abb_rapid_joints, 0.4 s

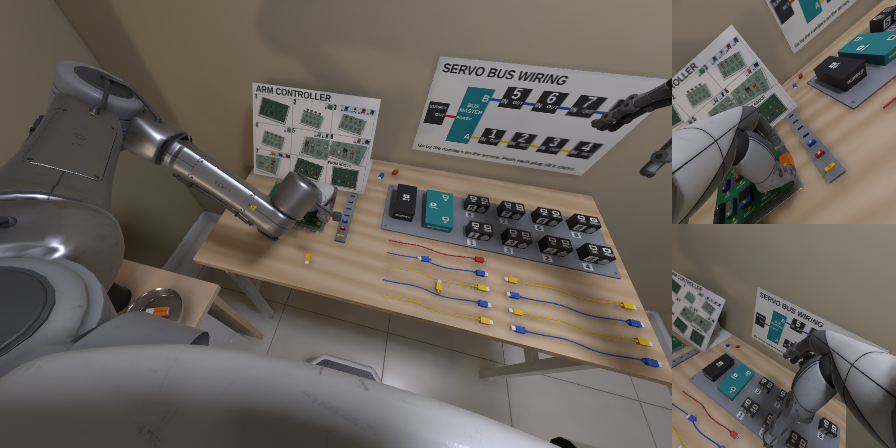R joints 55 94 -44 97 -71 58 -166, 584 -367 389, -5 29 -95, 99 17 0, 104, tips 9 -10 133, 25 112 135, 6 113 135, -11 113 131. L joints 74 57 -112 129 14 -65 113, 542 150 76, 3 0 -100, -99 10 -3, 6, tips 16 -35 134, 17 -65 135, 7 -48 68, -11 -47 60. Torso joints 758. Base. Head 14 54. Camera 126 17 646, 56 14 -82, 25 -97 0
T_ROB_R: MoveAbsJ [55.2,93.9,-43.6,97.3,-70.7,58.0,-166.3], vmax, fine, tool0;
T_ROB_R: g_MoveTo 103.7;
T_ROB_R: Set_thumb [8.8,-9.9,133.1];
T_ROB_R: Set_index [24.9,112.3,134.9];
T_ROB_R: Set_middle [6.5,112.7,135.3];
T_ROB_R: Set_ring [-11.4,113.1,131.3];
T_ROB_L: MoveAbsJ [74.4,57.2,-112.3,129.2,13.6,-65.4,113.3], vmax, fine, tool0;
T_ROB_L: g_MoveTo 5.7;
T_ROB_L: Set_thumb [16.0,-34.9,133.7];
T_ROB_L: Set_index [16.8,-65.2,135.0];
T_ROB_L: Set_middle [7.4,-48.4,67.7];
T_ROB_L: Set_ring [-11.2,-46.6,59.9];
Set_torso [757.7];
Set_base [0.0,0.0,0.0];
Set_head [14.3,54.4];

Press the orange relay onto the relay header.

T_ROB_R: MoveAbsJ [55.4,93.8,-43.6,97.1,-70.7,58.3,-166.4], vmax, fine, tool0;
T_ROB_R: Set_middle [6.5,112.7,135.4];
T_ROB_L: MoveAbsJ [72.5,65.3,-112.4,125.3,13.4,-59.6,113.2], vmax, fine, tool0;
T_ROB_L: g_MoveTo 0.0;
T_ROB_L: Set_thumb [17.0,-54.8,126.7];
T_ROB_L: Set_index [19.8,-46.0,127.8];
T_ROB_L: Set_middle [7.4,-48.4,67.6];
T_ROB_L: Set_ring [-11.2,-46.4,59.7];
Set_torso [756.0];
Set_base [0.0,0.1,0.0];
Set_head [14.4,54.4];
